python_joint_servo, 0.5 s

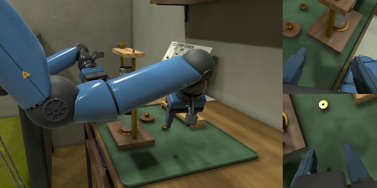R joints -4 22 82 31 -95 -69, 590 -62 95, 10 52 -85, 98 -19 0, 50. L joints 30 -4 113 50 -107 100, 426 226 111, 30 -68 -67, -92 -40 0, 80. Torso joints 756. Base. Camera 264 -647 378, 32 90 -29, 94 -34 0
right.servo_j([-0.078, 0.393, 1.436, 0.536, -1.652, -1.212])
right.gripper.move(0.050)
left.servo_j([0.526, -0.075, 1.968, 0.878, -1.866, 1.742])
left.gripper.move(0.080)
torso.move(0.756)
base.move(0.000, 0.000, 0.000)

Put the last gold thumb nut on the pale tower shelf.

right.servo_j([-0.238, 0.547, 1.108, 0.579, -1.483, -1.293])
left.servo_j([0.526, -0.075, 1.969, 0.879, -1.866, 1.742])
